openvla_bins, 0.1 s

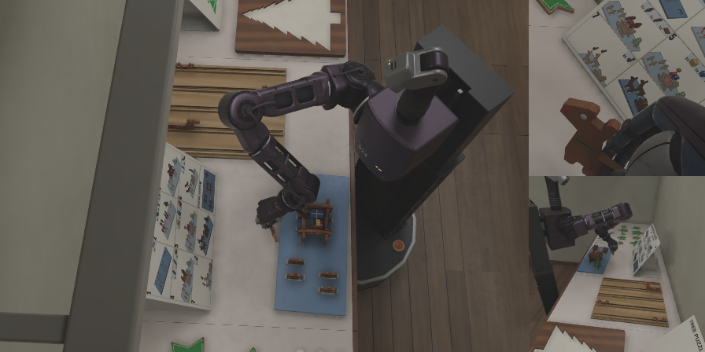R 16 131 1435, 1 37 93, -96 25 -9, 3, tips 13 31 104, 20 46 105, 5 47 105, -8 36 47, -18 35 43. Base. Camera 1485, 0 -37 -93

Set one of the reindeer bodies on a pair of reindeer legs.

138 143 121 128 133 140 0 128 127 128 128 128 128 128 129 128 128 128 128 128 129 128 128 128 128
